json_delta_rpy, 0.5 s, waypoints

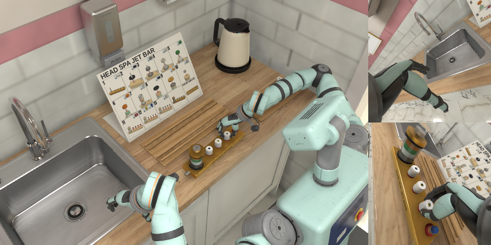R 481 -57 52, -1 0 -100, 81 59 -1, 19, tips 13 25 104, 20 56 105, 5 57 105. L 355 479 272, 0 1 -100, -91 -42 -1, 81, tips 13 10 103, 18 -89 104, 3 -90 105. Base. Camera -88 690 1118, 50 -46 -73, -68 -73 -1

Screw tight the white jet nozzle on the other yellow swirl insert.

{"right": {"position": {"x": 2.1, "y": 0.8, "z": 0.4}, "rotation": {"roll": 0.2, "pitch": -0.2, "yaw": -60.4}, "grip": 0.05, "thumb": {"thumb_x": 0.6, "thumb_y": 10.6, "thumb_z": -2.3}, "index": {"index_x": -1.1, "index_y": -7.5, "index_z": -1.9}, "middle": {"middle_x": 0.2, "middle_y": -8.2, "middle_z": -2.6}}, "left": {"position": {"x": 0.6, "y": -0.1, "z": -0.2}}, "base": {"forward": 0.1, "left": 0.0, "turn_left": 0.0}}
